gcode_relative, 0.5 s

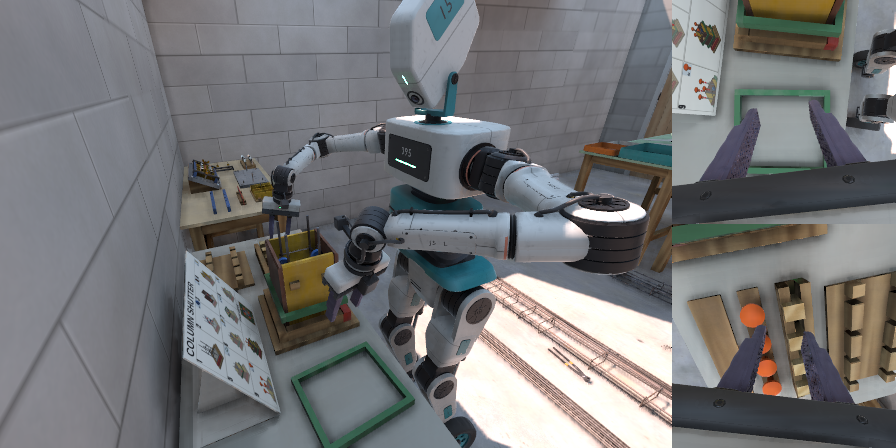R 480 -306 887, 16 -13 -98, 94 -27 19, 44. L 433 215 965, 7 -37 -93, -96 -28 4, 60. Base. Camera 632 719 1439, -32 -84 -44, -93 37 -3

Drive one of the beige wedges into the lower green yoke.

T1 G91 G1 X9.6 Y-29.1 Z0.3 A11.1 B2.0 C-35.7 S43.7
T2 G91 G1 X-6.2 Y21.0 Z-3.1 A-2.0 B-3.0 C-7.9 S60.1
